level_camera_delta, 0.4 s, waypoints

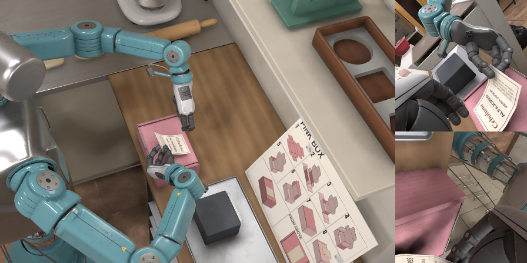R -38 1317 807, -1 22 98, -85 51 -12, 0, tips 16 34 125, 22 43 123, 5 49 125. L 25 1289 902, 0 100 0, -35 0 93, 37, tips 15 -21 124, 21 -73 125, 4 -73 125. Base. Camera 2353, 5 83 56, 100 -6 0

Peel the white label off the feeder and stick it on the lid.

R498505499500499500500t502508498i498495497m500499500 L500500500500500500499t500501500i500500500m500500500 B500500500
